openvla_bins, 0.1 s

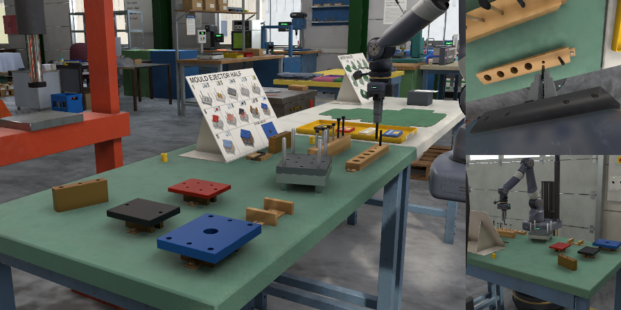R 470 -118 1669, 2 97 23, 52 -21 83, 7. Base. Camera 1252, -1 -97 -23

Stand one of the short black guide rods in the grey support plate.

126 126 126 128 128 128 0 128 128 128
